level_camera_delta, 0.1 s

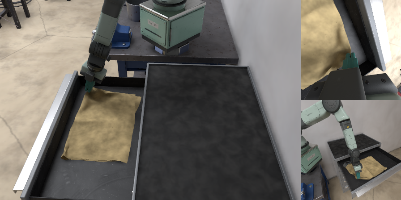R -271 784 912, -35 94 2, -89 -34 30, 2. Camera 850, 0 68 73, 100 0 0

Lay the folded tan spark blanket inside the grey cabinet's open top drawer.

R489522516505487504498
